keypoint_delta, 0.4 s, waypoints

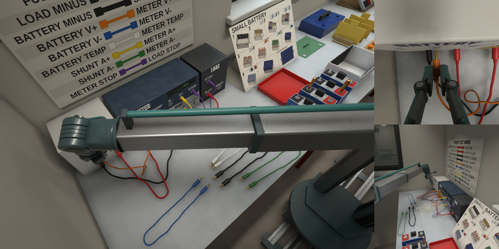R -328 576 324, -23 93 29, 79 0 62, 11. Base. Camera 700, -5 80 60, 100 6 0

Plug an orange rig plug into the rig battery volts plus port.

R494500512509501507492501494 B500500500
